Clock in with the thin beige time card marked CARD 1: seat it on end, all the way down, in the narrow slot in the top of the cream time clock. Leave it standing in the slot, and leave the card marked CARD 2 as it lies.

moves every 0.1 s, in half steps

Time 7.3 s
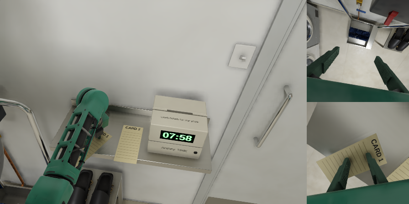C542 R456687389487598513569500572045e452628288 L313684388499600500599501489104e331630298

hold
hold
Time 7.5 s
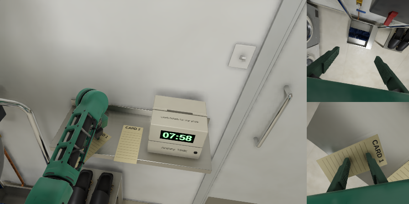C542 R456687389487598512567500575045e452628287 L313684389499600500599501489104e331630298

hold
R499496494
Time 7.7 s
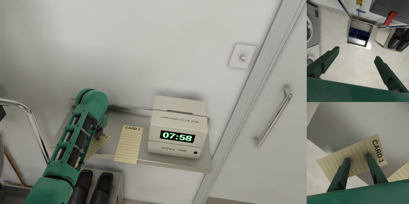C542 R456687388487598512567500575045e452628287 L313684389499600500599501489104e331630298

R498494489499500498481
R494490490502502487500
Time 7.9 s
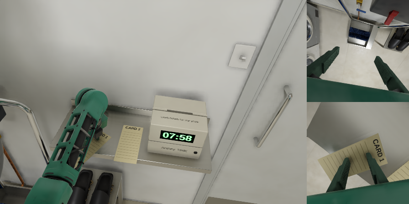C542 R455686387487599511567500575045e452628287 L313684388499600500599501489104e331630298

R489490486501506476500
R480486479507510465500
